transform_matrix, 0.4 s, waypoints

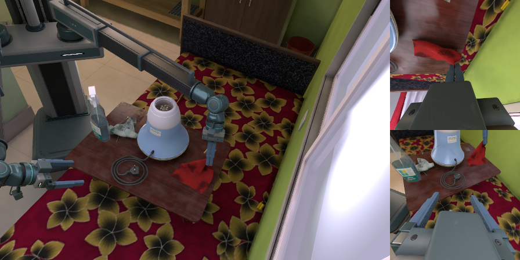R 842 124 385, -24 75 -62, 96 30 -1, 80. L 878 607 323, 45 -17 -88, 46 89 6, 2. Camera 1436 264 1245, -60 28 -75, 31 94 10
right matrix: -0.176 0.955 -0.237 0.842 0.593 0.295 0.749 0.124 0.786 -0.008 -0.619 0.385; gripper: 0.080
left matrix: -0.768 0.459 0.447 0.878 0.430 0.886 -0.172 0.607 -0.475 0.060 -0.878 0.323; gripper: 0.002

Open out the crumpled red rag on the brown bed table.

right matrix: -0.177 0.955 -0.237 0.842 0.594 0.295 0.748 0.124 0.785 -0.008 -0.620 0.385
left matrix: -0.784 0.406 0.469 0.871 0.332 0.913 -0.237 0.622 -0.524 -0.030 -0.851 0.329; gripper: 0.000
